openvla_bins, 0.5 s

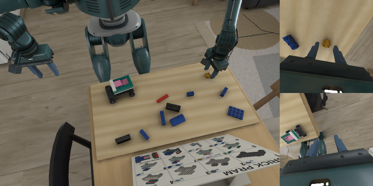R -345 -74 653, 4 51 86, -99 16 -4, 50. L 349 -104 868, 4 50 86, -32 -81 49, 47. Base. Camera 752, -4 -50 -86

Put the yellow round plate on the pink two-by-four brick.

128 128 128 128 128 128 117 129 133 136 128 128 128 110 128 128 128
